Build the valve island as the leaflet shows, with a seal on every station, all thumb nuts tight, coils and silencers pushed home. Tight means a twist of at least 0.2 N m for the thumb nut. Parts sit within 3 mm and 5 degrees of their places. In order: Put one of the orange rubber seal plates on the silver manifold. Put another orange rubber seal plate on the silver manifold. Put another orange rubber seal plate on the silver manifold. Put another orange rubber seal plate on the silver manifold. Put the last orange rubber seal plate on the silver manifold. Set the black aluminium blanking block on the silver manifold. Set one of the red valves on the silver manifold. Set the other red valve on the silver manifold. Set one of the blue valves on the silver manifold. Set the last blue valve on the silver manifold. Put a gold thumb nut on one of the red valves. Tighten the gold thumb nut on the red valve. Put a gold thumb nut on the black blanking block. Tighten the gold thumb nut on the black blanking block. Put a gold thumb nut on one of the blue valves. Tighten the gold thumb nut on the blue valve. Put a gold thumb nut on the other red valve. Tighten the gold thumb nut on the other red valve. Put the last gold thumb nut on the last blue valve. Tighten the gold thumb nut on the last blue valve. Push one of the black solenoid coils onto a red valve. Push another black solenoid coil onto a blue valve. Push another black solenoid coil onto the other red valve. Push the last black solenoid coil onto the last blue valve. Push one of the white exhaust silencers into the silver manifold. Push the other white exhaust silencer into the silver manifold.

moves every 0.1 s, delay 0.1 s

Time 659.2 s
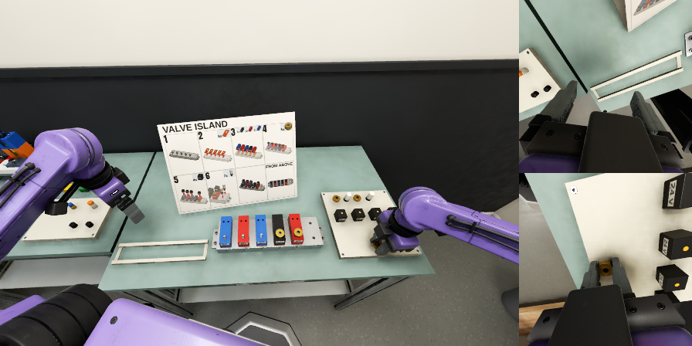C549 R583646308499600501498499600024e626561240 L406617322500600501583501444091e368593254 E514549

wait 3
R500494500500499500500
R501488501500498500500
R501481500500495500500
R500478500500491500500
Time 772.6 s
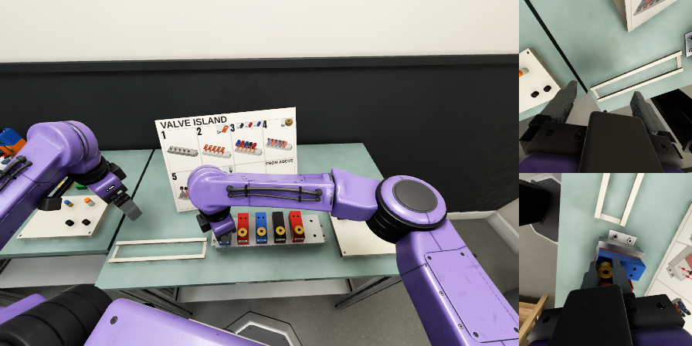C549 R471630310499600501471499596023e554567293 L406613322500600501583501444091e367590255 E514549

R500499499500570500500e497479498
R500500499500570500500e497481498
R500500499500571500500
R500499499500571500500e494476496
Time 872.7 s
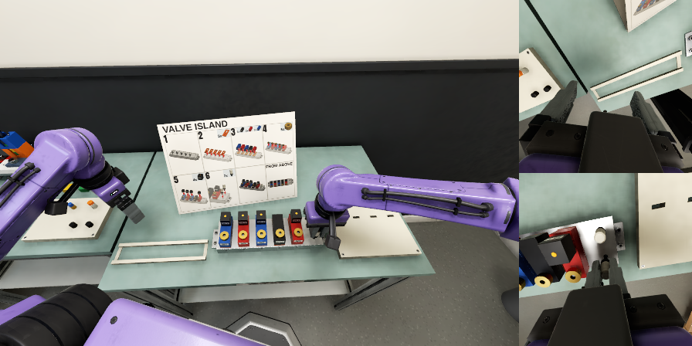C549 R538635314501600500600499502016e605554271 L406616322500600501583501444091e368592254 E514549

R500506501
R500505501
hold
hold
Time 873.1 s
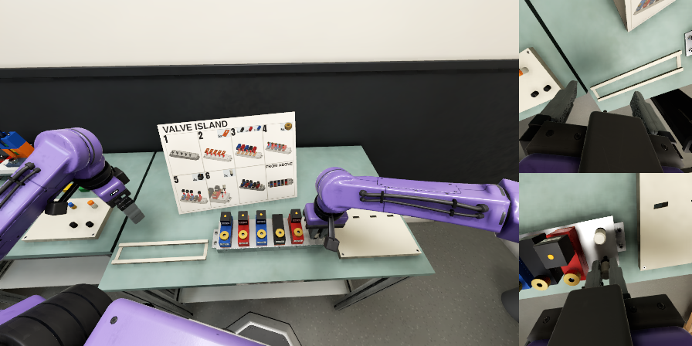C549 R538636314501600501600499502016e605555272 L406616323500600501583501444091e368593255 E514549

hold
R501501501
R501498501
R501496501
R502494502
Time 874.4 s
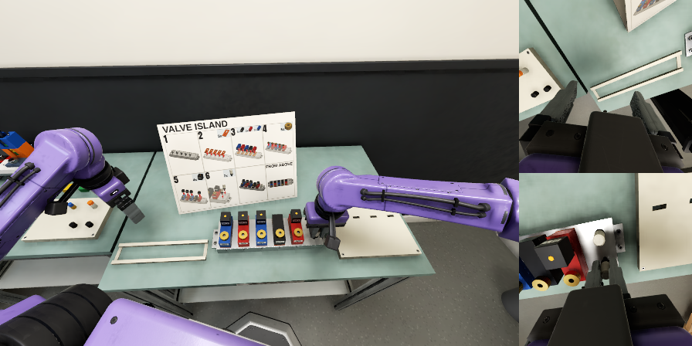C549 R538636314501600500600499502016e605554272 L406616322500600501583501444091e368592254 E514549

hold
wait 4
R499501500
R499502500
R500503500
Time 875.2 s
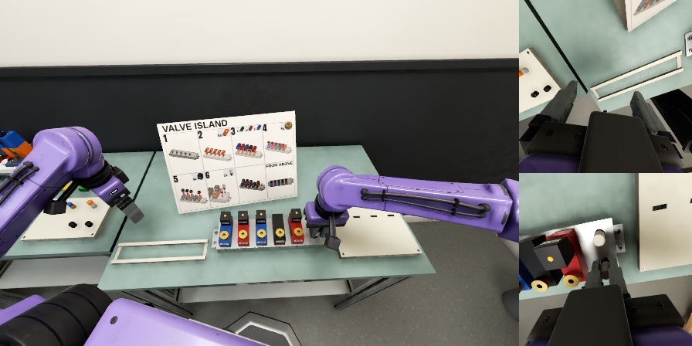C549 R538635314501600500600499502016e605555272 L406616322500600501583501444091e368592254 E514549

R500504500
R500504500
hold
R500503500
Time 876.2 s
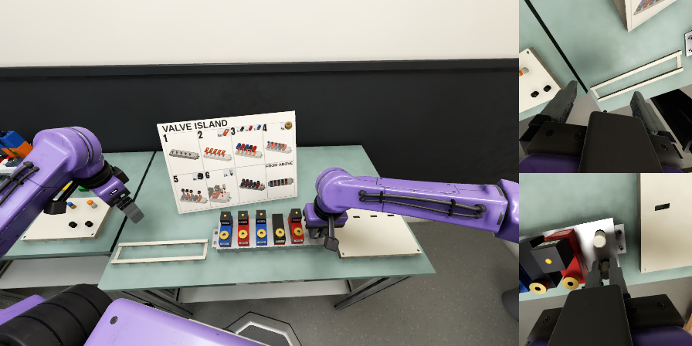C549 R538637314501600500600499502016e605555272 L406616322500600501583501444091e368592255 E514549

R500509500
R501509500
R501510501
R501510501
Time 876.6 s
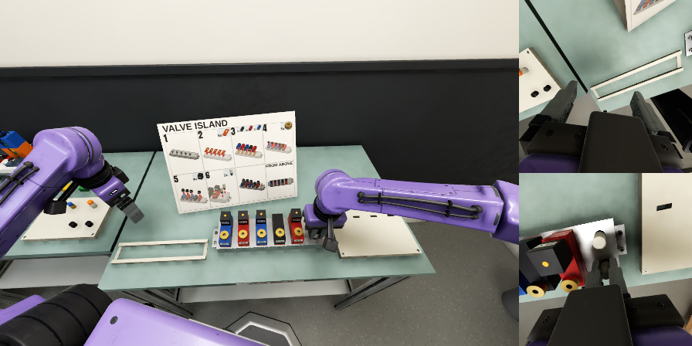C549 R538638315501600501600499502016e605556273 L406616323500600501583501444091e368592255 E514549

R500511501
R500509501
R500509501
hold
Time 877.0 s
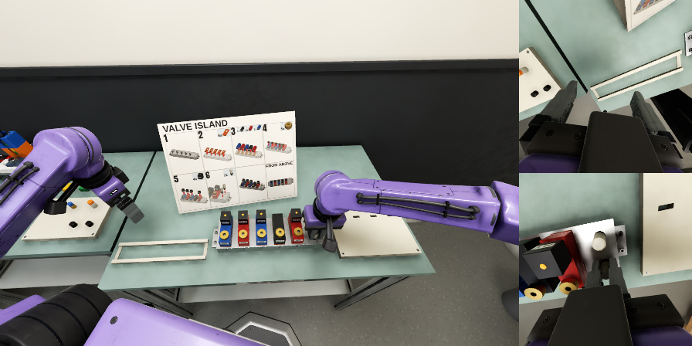C549 R538639315501600501600499502016e605556273 L406616323500600501583501444091e368592255 E514549

hold
R500506501
R501503500
R500501500
R500498500
R500497500
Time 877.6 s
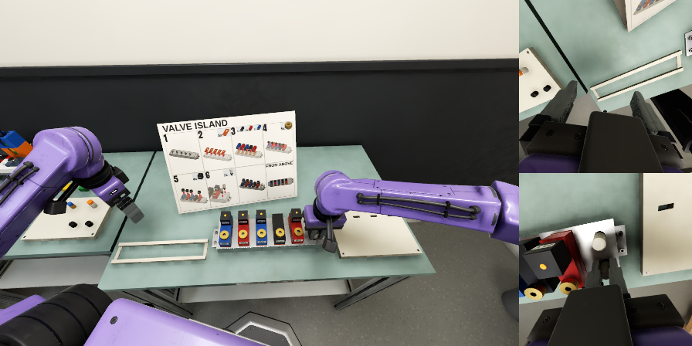C549 R538639314501600500600499502016e605556273 L406616322500600501583501444091e368592254 E514549

R500496500
hold
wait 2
R500496500501500500514
R500496500501500500512
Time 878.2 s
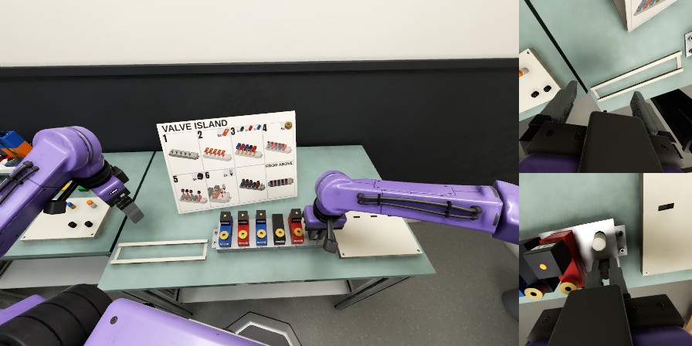C549 R538639314501600500600499502016e605555272 L406616322500600501583501444091e367592254 E514549

hold
hold
hold
hold
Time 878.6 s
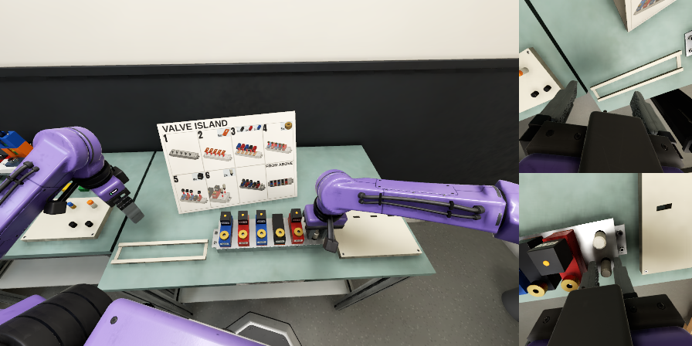C549 R538638314501600501600499502028e605555272 L406616322500600501583501444091e368592254 E514549

hold
R500497500e501502500
R500494500
R500487500
R500482500500500500505
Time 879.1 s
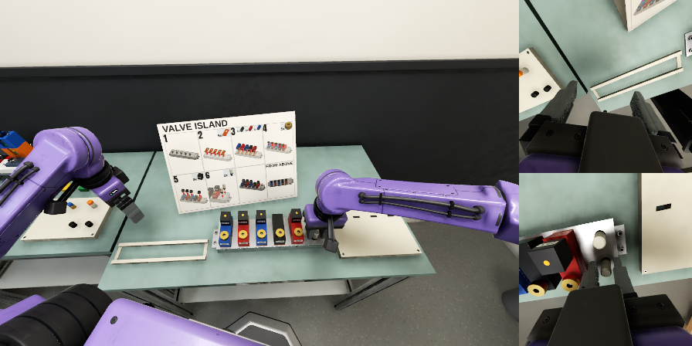C549 R538637314501600501600499502028e605555272 L406616322500600501583501444091e368592254 E514549

R502474500
R505469499500500500511e505487490
R514464495
R523461492499500500516
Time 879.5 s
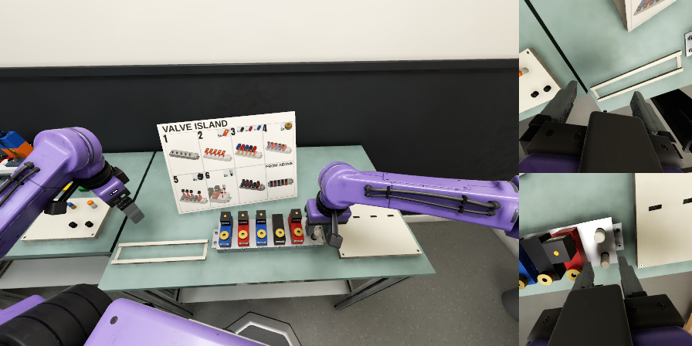C549 R538631314501600501600499502044e606552270 L406616322500600501583501444091e368592254 E514549

R532461490
R536464489499500500517e523492465
R540469489
R542473490500500500512
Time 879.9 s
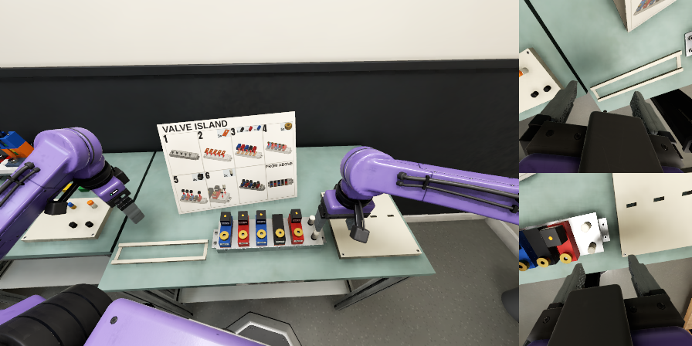C549 R548617311500600501600500502077e614548257 L406616322500600501583501444091e368592254 E514549

R541478490
R537483491499500499505
R530488492499500499500e513506476
R523493494
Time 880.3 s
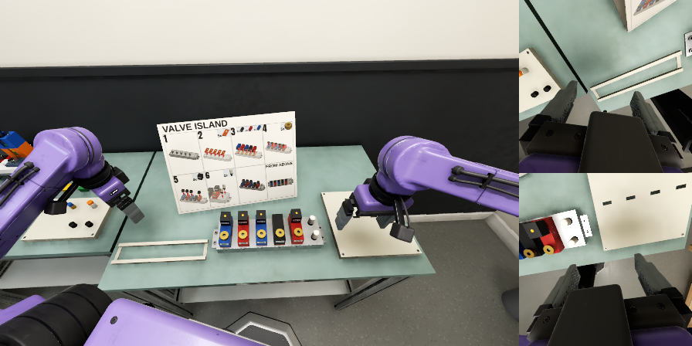C549 R561610308500600501600500502094e620548247 L406616322500600501583501444091e367592254 E514549

R514497496
hold
hold
hold
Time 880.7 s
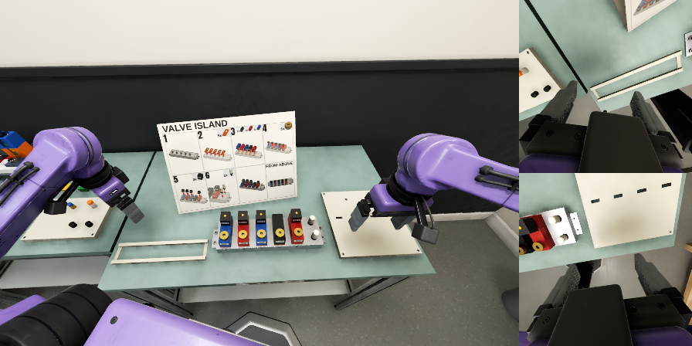C549 R565608307500600501600500502094e622549244 L406616322500600501583501444091e367592254 E514549

hold
hold
hold
hold
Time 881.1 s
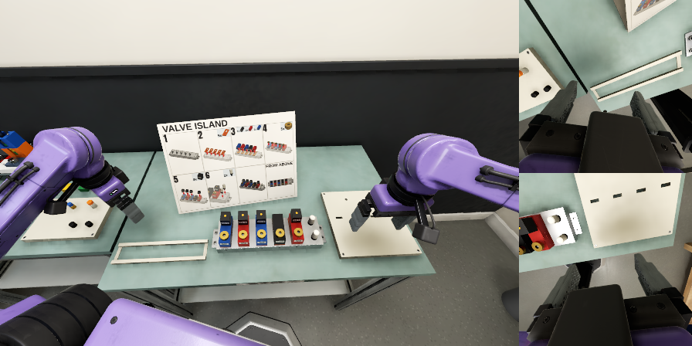C549 R566608307501600500600499502094e622549244 L406616322500600501583501444091e368592254 E514549

hold
hold
hold
hold
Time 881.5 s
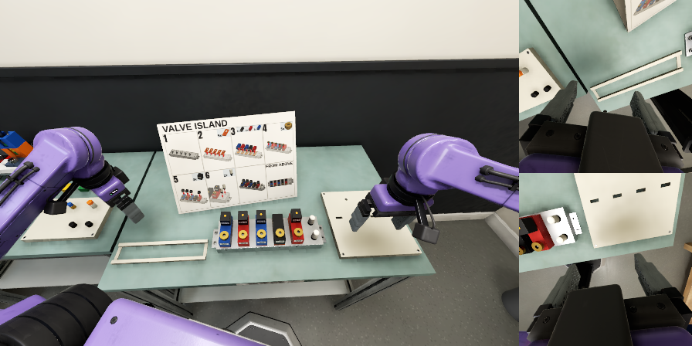C549 R566608307501600501600499502094e622549244 L406616322500600501583501444091e368592254 E514549

done
